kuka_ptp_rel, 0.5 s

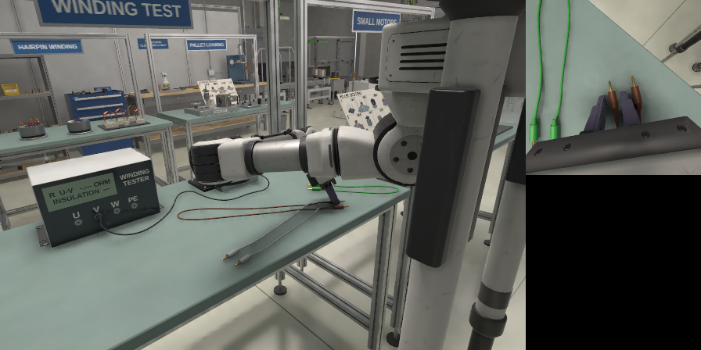R joints -35 83 98 116 -98 -68 47, 583 -249 16, -24 -34 -91, -82 57 0, 25. Torso joints 672. Base. Camera -5 483 442, 75 -57 -34, -62 -78 -5

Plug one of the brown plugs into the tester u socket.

PTP_REL {A1 0.01, A2 -0.07, A3 0.06, A4 -0.09, A5 0.04, A6 0.00, A7 0.09}
GRIP(0.0)
